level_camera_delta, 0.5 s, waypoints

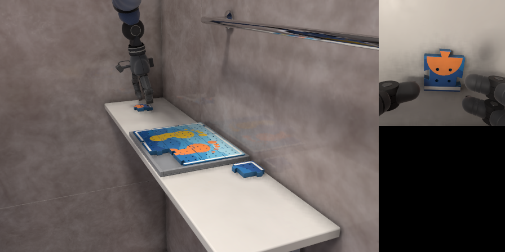R -161 369 1353, 12 99 10, -33 -6 94, 53, tips 0 -39 163, 15 37 164, -15 37 163. Base. Camera 403, 0 33 94, 100 0 0

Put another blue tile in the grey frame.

R500520503500499500499t500499500i500500500m500500500 B500500500
